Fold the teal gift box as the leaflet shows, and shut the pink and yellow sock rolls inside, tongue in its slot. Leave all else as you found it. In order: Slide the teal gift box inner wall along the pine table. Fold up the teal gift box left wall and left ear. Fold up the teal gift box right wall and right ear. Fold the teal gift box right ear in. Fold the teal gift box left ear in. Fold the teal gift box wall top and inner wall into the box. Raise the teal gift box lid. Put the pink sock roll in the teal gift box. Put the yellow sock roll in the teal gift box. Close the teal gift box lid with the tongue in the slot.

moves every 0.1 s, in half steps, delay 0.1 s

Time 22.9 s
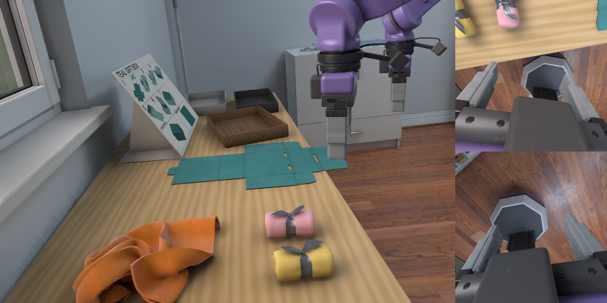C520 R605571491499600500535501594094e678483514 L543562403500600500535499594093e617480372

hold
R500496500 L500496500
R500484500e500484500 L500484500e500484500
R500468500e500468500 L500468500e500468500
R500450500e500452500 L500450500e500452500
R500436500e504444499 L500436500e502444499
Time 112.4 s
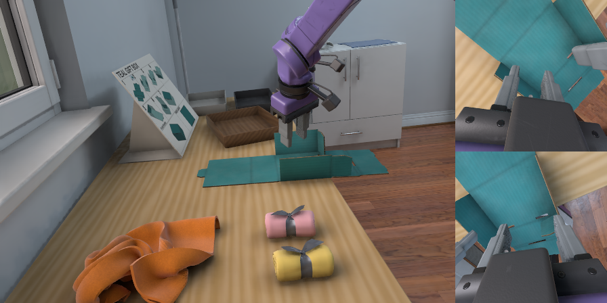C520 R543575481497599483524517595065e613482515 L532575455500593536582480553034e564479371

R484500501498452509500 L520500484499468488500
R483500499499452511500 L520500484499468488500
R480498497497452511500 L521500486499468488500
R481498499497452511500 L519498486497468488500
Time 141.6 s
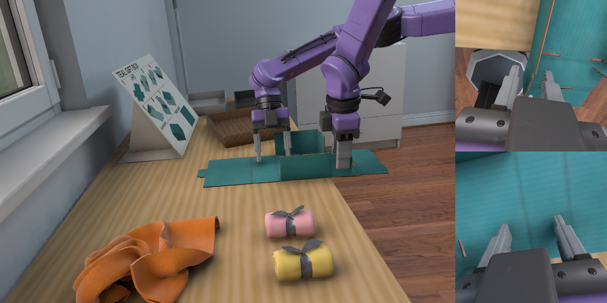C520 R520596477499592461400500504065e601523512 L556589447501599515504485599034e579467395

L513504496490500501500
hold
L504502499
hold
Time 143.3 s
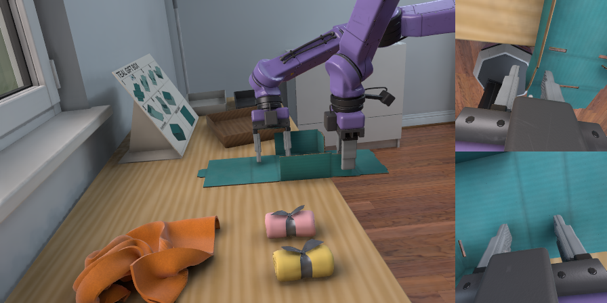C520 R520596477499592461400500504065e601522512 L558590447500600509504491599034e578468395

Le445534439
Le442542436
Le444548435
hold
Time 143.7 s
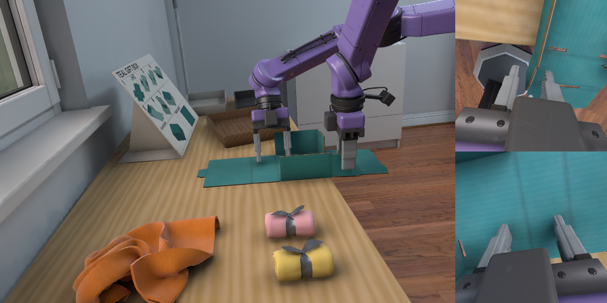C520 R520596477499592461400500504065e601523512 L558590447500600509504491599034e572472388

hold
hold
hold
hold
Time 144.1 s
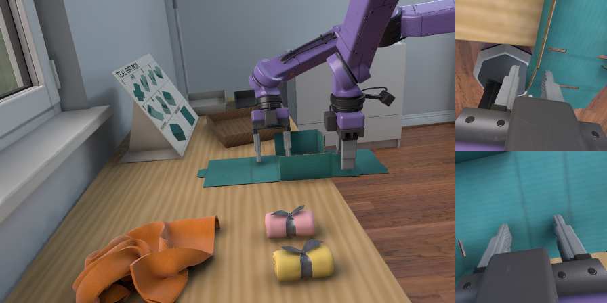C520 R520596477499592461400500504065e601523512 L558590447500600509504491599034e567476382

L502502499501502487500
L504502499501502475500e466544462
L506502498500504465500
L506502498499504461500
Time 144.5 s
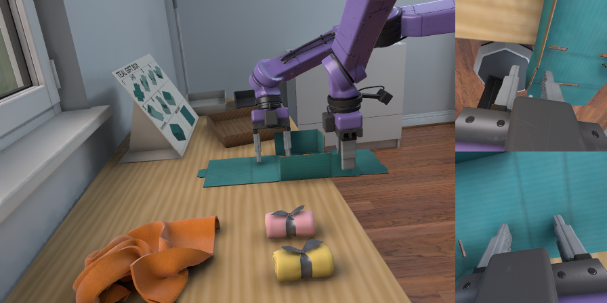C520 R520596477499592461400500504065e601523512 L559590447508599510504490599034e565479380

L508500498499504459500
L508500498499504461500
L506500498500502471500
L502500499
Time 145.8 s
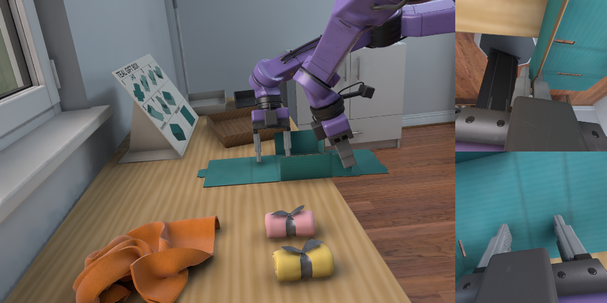C520 R520596477499592462400500504065e601523512 L560590447534594510503489599008e558491374

L498500509499474498500
L499500511499466496500e502494493
L497498511499462496500e502494491
L497498511499458496500
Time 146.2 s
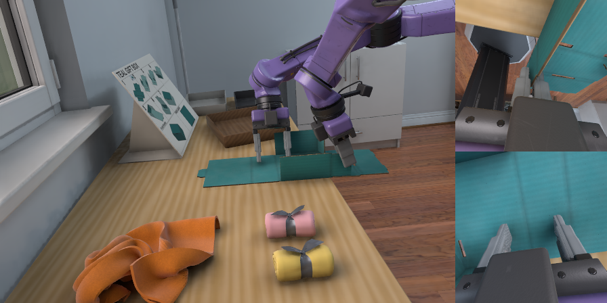C520 R520596477499592462400500504065e601523512 L560590448533593515485489598008e558490373

L495498512501456496500
L495498512501456496500
L495500512500456494500
L493500512500456494500
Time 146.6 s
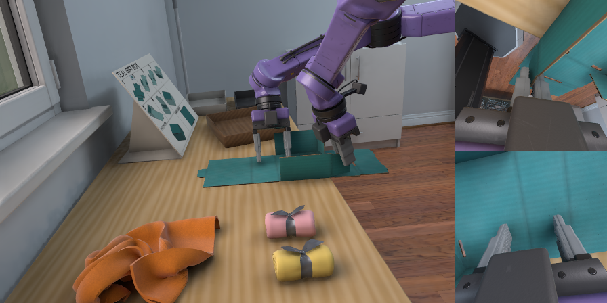C520 R520596477499592462400500504065e601523512 L560590450531593522465490593008e559489373

L493500512500456494500
L493502512501456496500
L493502510499456496500e509484502
L493502512499454496500e509484504
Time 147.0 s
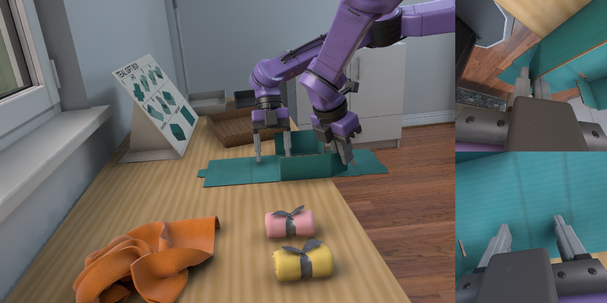C520 R520596477499592462400500504065e601523512 L559589452527592530441491580009e560485373

L491500513499454496500
L491500513501456496500
L489500513501456496500
L491500513500456494500
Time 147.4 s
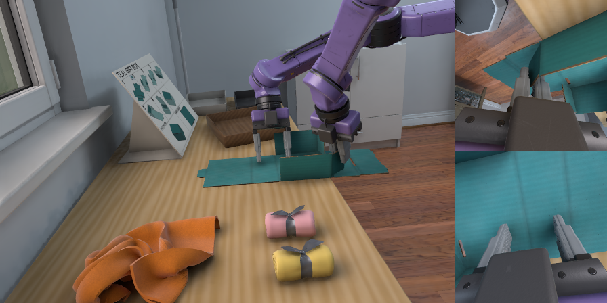C520 R520596477499592462400500504065e601523512 L558589453521591535425493565009e562483374

L491500511500456494500
L489500512501456496500
L489500512499456496500
L487500512499456496500
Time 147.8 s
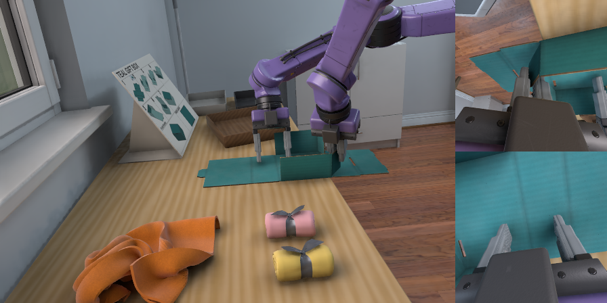C520 R520596477499592462400500504065e601523512 L556589455514591540410495542009e564479377

L486502510499454496500
L484500511501454496500
L484500509501454496500
L483500507501456496500
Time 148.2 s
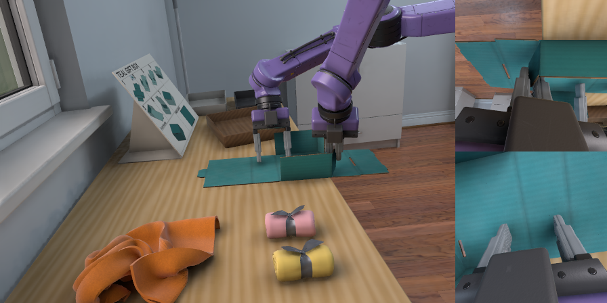C520 R520596477499592462400500504065e601523512 L554589456507591542402498522009e567476381

L485500506499456496500
L485500504499456496500
L482500503499456496500
L482500503501454496500
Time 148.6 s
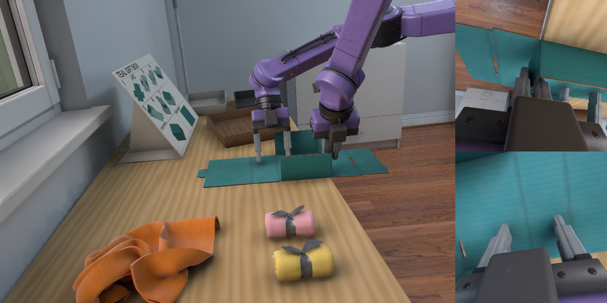C520 R520596477499592462400500504065e601523512 L552589457499591542400500498009e570473385

L482500501501456496500
L482500501501456496500
L482500501499456496500
L483500499498456494500
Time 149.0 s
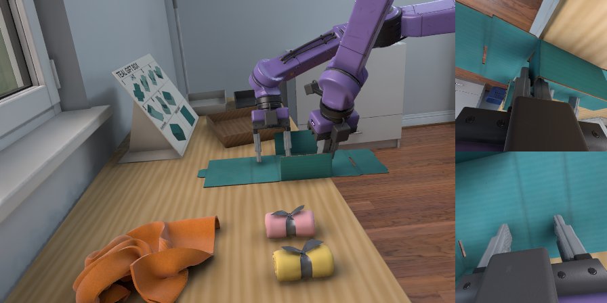C520 R520596477499592462400500504065e601523512 L549589457491590542404503474008e574471390

L483502499499456496500
L482500497499456496500
L482500495499456496500
L481500493501454496500
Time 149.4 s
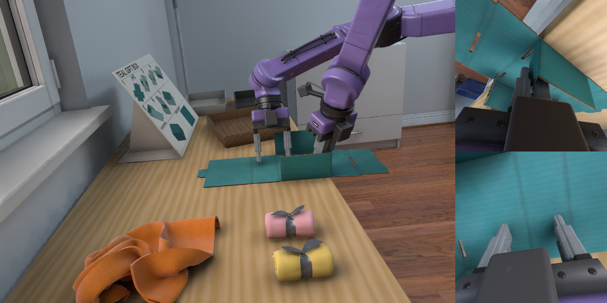C520 R520596477499592462400500504065e601523512 L547589457484591538413505451008e579469396

L481502491501454496500
L483502490501456496500
L483502490499456496500
L485502490499460496500
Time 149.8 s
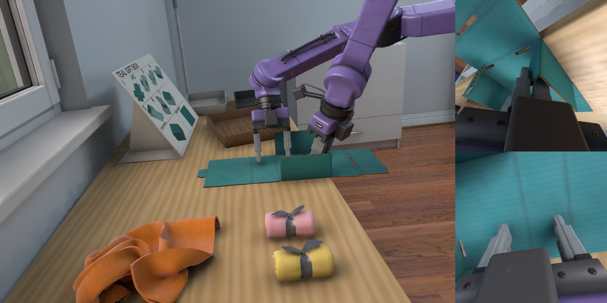C520 R520596477499592461400500504065e601523512 L545589456478591534428508431009e583467402

L485502490499464496500
L489502491499476496500
L492502494499486498500
hold
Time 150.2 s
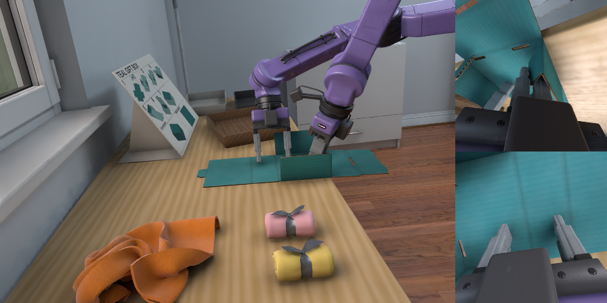C520 R520596477498592461400500504065e601523512 L543589454474592529442509419009e588467407

hold
hold
hold
hold
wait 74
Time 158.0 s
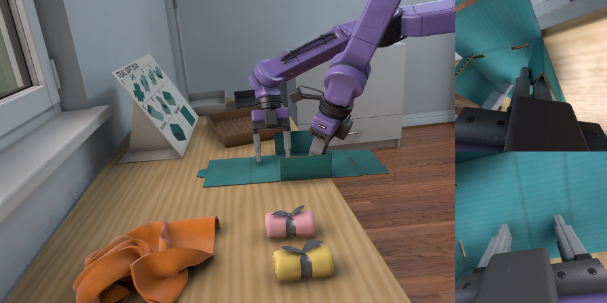C520 R520596477498592461400500505065e601523512 L543589454474592529443509419009e588467407

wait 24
L498502501498504501500
L501502502499508502500
L504502505499518502500
L506500507499524504500
L510500507501532504500
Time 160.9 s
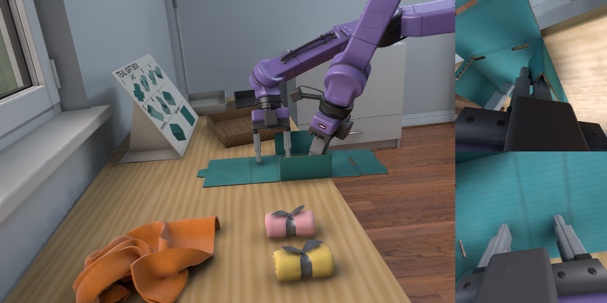C520 R520596477498592461400500505065e601523512 L543589455475592530438508422009e587467406

L513500509501538504500
L513500509501542504500
R500512500 L515500508499542504500
L515500508499542504500
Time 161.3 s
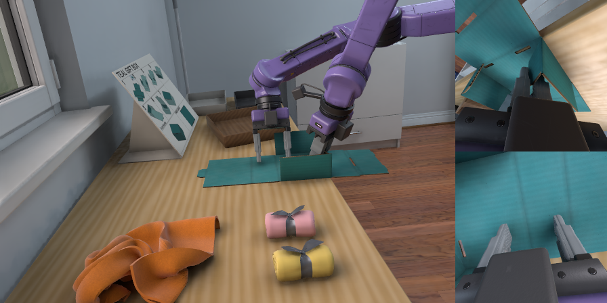C520 R520596477499592461400500504065e601523512 L545589456478591535425507434009e583467401

L516502506499542504500
L514502506499544504500
L514502504501544504500
L514502504501544504500e477510471
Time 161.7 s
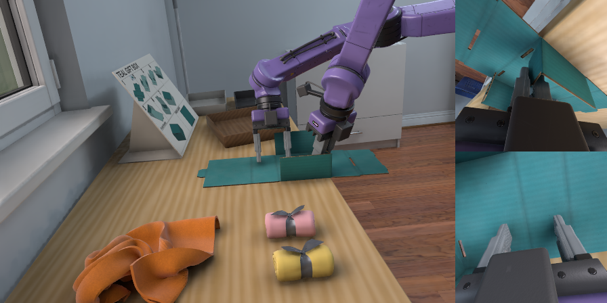C520 R520596477499592461400500504065e601523512 L547589457486591539410504457009e578469395

L513502502501542504500e478510475
L511502501499540504500e481508478
L509502502499536504500
L506502500499528502500
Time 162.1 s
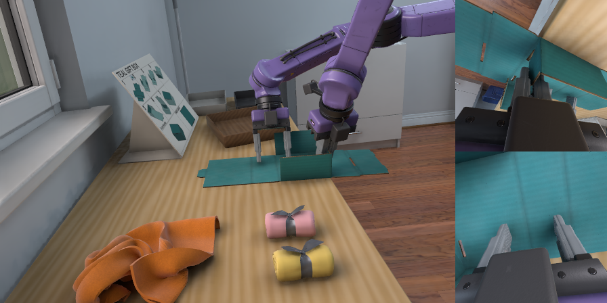C520 R520596477499592461400500504065e601523512 L549589457492591542403503476008e575470392

L504502501501520502521
L502502501500512500500
hold
hold
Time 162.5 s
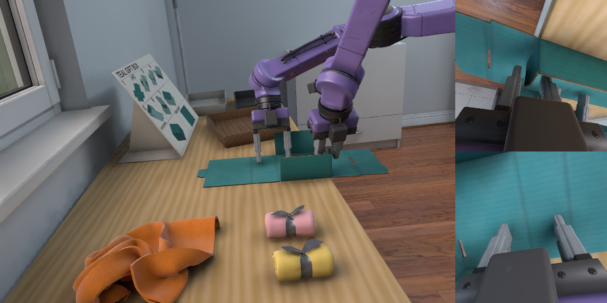C520 R520596477499592461400500504065e601523512 L550589457497591542401501490029e573471389

L499500502500502500500
L502500501501514502500
L506500500501528504500
L510500499501540504500
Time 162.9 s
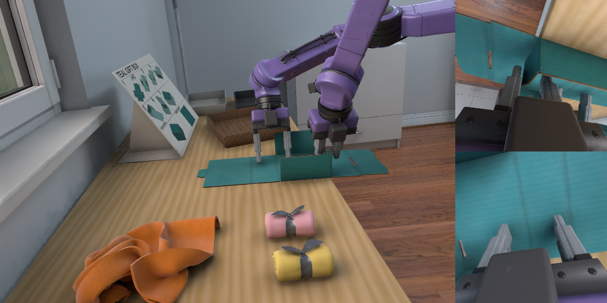C520 R520596477499592461400500504065e601523512 L551589457498591542400501494029e572472388

L510502497499542504500
L506502498499532502500
hold
hold
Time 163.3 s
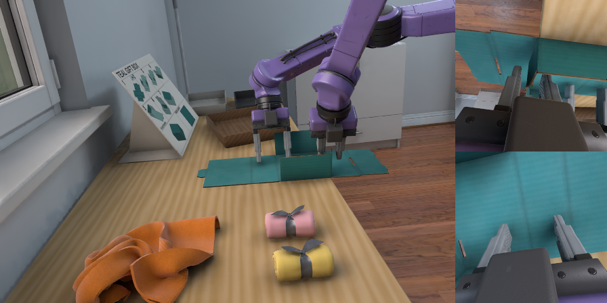C520 R520596477499592461400500504065e601523512 L552589457504591542401498514029e570473386

hold
hold
L498494499
L496484493
L496470485
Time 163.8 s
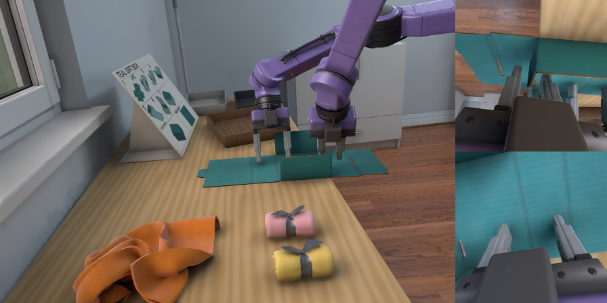C520 R520596477499592461400500504065e601523512 L553589457506591542401498517029e570474385

L496458478502502499500
L497454474503504503500
L501458473504510505500
L507468473505518511500
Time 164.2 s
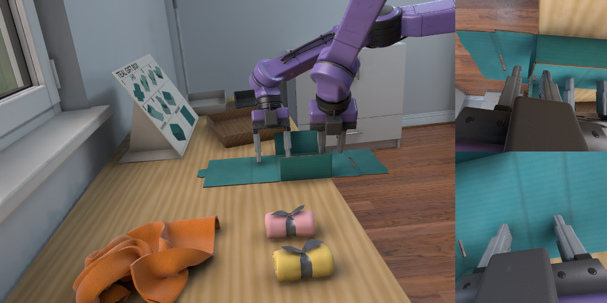C520 R520596477499592461400500504065e601523512 L552583454506590543402498517029e572470381

L514482475506526515500
L521492477508534521500
L522500477510538522500
L524502476511538524500
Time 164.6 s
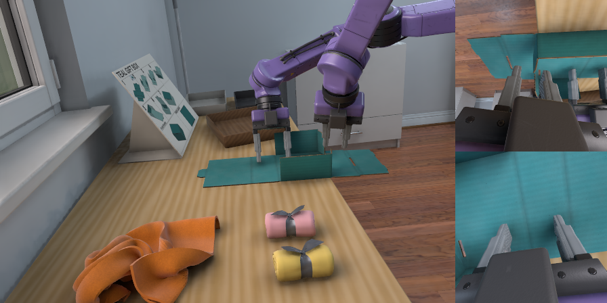C520 R520596477499592461400500504065e601523512 L555579449503589546406488531029e574467372

L524506476511540524500
L527506478511540524500
L529508477511540524500
L531508477511540524500
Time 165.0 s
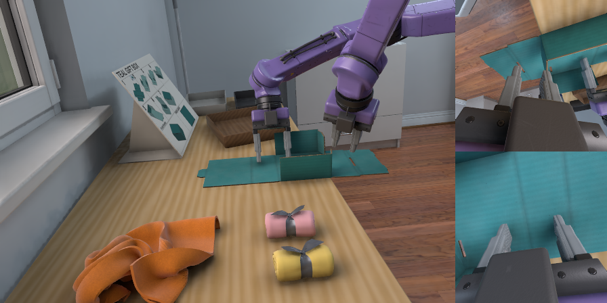C520 R520596477499592461400500504065e601523512 L559579446502586550418473550029e573467365

L530508475512540526500
L529508477513538525500
L527512480513538525540
L526520482516534527540
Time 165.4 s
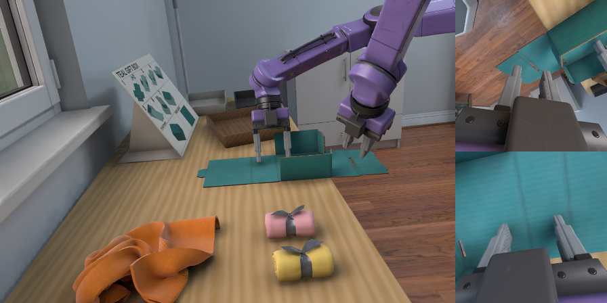C520 R520596477499592461400500504065e601523512 L564580442501583556435458564030e573469359

L523530485517530530537
L521538488522524533500e481522506
L519544488524522535500e474528518
L519546488526520534500e466540520
